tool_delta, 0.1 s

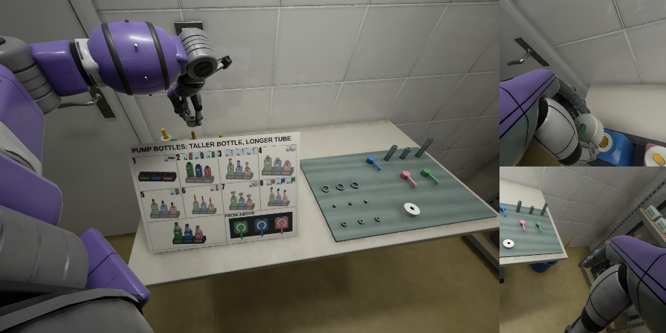R 542 149 -27, 0 100 0, 60 0 80, 96, tips 15 -12 123, 21 106 124, 4 106 125, -13 107 122. L -174 324 521, 2 100 0, 78 -2 -63, 36, tips 15 -21 124, 24 -72 125, 6 -72 125, -10 -43 56. Base. Head 37 46. Camera 557, 0 72 70, 100 0 0

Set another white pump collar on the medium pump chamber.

R500500500 L493487505502500493485t501486497i499507498m500506498r500501501
